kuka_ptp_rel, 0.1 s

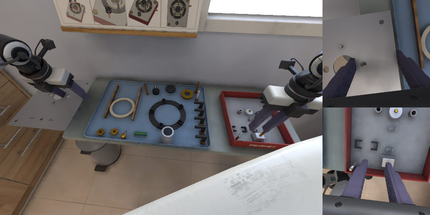R joints -39 62 46 131 -102 105 -132, 259 -429 90, 1 4 -100, -45 -89 -4, 36. L joints 90 31 -98 73 -93 65 -163, 632 169 89, 28 -13 -95, -43 -90 0, 81. Torso joints 336. Base. Head -20 52. Camera 141 -26 518, 58 -21 -79, -34 -94 0

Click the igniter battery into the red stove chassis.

R: PTP_REL {A1 3.19, A2 -0.04, A3 -3.16, A4 -0.13, A5 0.20, A6 0.10, A7 2.02}
L: PTP_REL {A1 -0.10, A2 0.01, A3 -0.03, A4 0.00, A5 -0.06, A6 -0.12, A7 0.02}
L: GRIP(71.4)
SET_torso({t1 1.1})
